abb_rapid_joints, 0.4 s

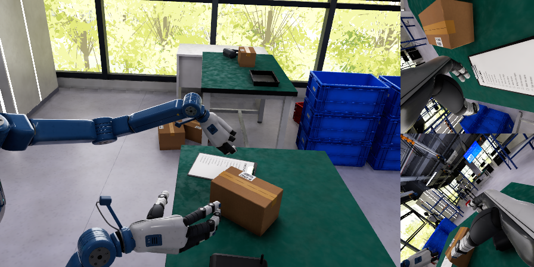R joints 31 18 -25 122 17 -51 99, 779 9 326, 42 90 -9, 91 -41 9, 136, tips 21 -15 175, 30 148 177, 6 149 178, -18 150 173, -40 147 146. L joints 56 48 -30 77 -138 74 107, 921 639 185, 44 72 -54, -53 69 49, 89, tips 22 -11 177, 33 -122 178, 9 -122 178, -14 -57 94, -31 -55 84. Torso joints 322. Camera 797 -729 938, 0 88 -47, 100 2 4
T_ROB_R: MoveAbsJ [31.0,17.5,-25.0,121.6,16.8,-50.6,99.2], vmax, fine, tool0;
T_ROB_R: g_MoveTo 136.3;
T_ROB_R: Set_thumb [21.2,-15.5,175.3];
T_ROB_R: Set_index [29.9,148.4,177.0];
T_ROB_R: Set_middle [5.6,149.1,178.0];
T_ROB_R: Set_ring [-17.8,149.7,172.7];
T_ROB_R: Set_little [-39.9,147.0,145.9];
T_ROB_L: MoveAbsJ [56.3,48.1,-29.9,77.1,-138.1,74.1,106.5], vmax, fine, tool0;
T_ROB_L: g_MoveTo 89.1;
T_ROB_L: Set_thumb [21.6,-11.4,176.9];
T_ROB_L: Set_index [33.2,-122.0,178.1];
T_ROB_L: Set_middle [8.6,-121.6,178.3];
T_ROB_L: Set_ring [-14.0,-57.0,94.0];
T_ROB_L: Set_little [-30.7,-55.1,84.3];
Set_torso [321.9];

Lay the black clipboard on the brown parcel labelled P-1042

T_ROB_R: MoveAbsJ [31.0,17.6,-25.0,121.6,16.9,-50.5,99.2], vmax, fine, tool0;
T_ROB_L: MoveAbsJ [58.7,37.9,-26.2,59.2,-147.4,58.5,121.8], vmax, fine, tool0;
T_ROB_L: g_MoveTo 89.5;
T_ROB_L: Set_thumb [21.7,-11.1,176.9];
T_ROB_L: Set_index [33.2,-121.9,178.1];
T_ROB_L: Set_middle [8.6,-121.8,178.3];
T_ROB_L: Set_ring [-14.1,-56.6,94.2];
T_ROB_L: Set_little [-30.4,-55.0,84.2];
